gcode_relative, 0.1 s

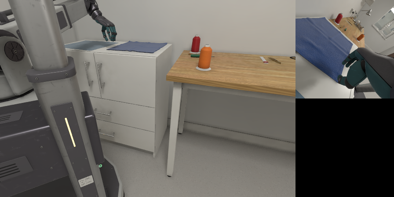R 501 -455 866, -3 -1 -100, -70 -71 3, 36, tips 15 22 122, 21 73 123, 4 73 123, -13 73 119, -28 75 108. Camera -556 -218 1013, 79 -37 -49, -43 -90 -1

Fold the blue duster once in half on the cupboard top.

G91 G1 X-0.5 Y0.1 Z0.5 A0.0 B0.0 C0.0 S36.2
